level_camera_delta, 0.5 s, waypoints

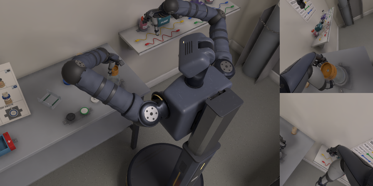R 133 931 1189, 0 100 0, -58 0 82, 96, tips 15 -12 123, 21 106 124, 4 106 125, -13 107 122, -28 104 102. L -59 1121 1042, 0 100 0, -39 0 -92, 60, tips 15 -10 124, 21 -84 126, 4 -84 125, -12 -84 122, -27 -86 109. Base. Camera 2063, 6 78 62, 100 -8 0

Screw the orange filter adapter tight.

R501500500t500500500 L502499500500436501499t500500500i500500500r500500500l500500500 B500500500
